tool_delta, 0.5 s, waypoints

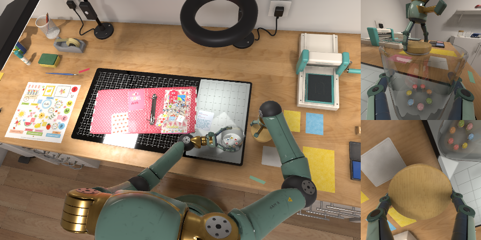R 167 931 346, 0 100 0, -81 0 58, 78, tips 0 -45 97, 0 43 97. L 51 947 325, 99 10 7, 7 0 -100, 78, tips 0 45 97, 0 -43 97. Camera 1005, -14 91 40, 99 15 0

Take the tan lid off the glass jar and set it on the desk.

R500500551500500500485t500544497i500441478 L500500500500500500485t500456498i500559478
